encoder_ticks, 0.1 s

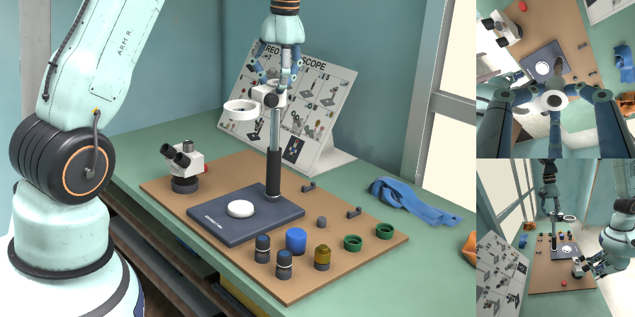R joints -35 20 84 -4 75 71, 411 281 315, -7 -3 -100, 82 -58 -4, 36, tips 0 -26 145, 21 12 144, -25 14 145. Torso joints 280. Base. Camera 40 -801 701, 23 87 -44, 97 -25 1
1652,2271,3000,2004,2897,2856,36,0,-26,145,21,12,144,-25,14,145,280,0,0,2048

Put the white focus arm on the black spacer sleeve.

1653,2278,2999,2005,2896,2852,21,0,-2,133,-6,-1,129,8,-7,123,280,0,0,2048
